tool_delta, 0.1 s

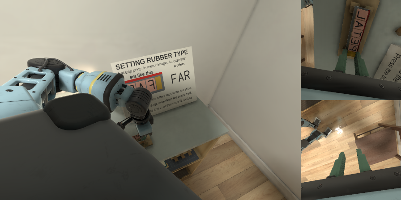R 459 342 -96, 0 100 1, 98 0 22, 29. L -35 521 294, 0 100 0, -38 0 93, 19. Base. Head 42 46. Camera 1374, 0 72 69, 100 0 0

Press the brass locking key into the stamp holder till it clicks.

R500500500500500500499 L501500500500500500481
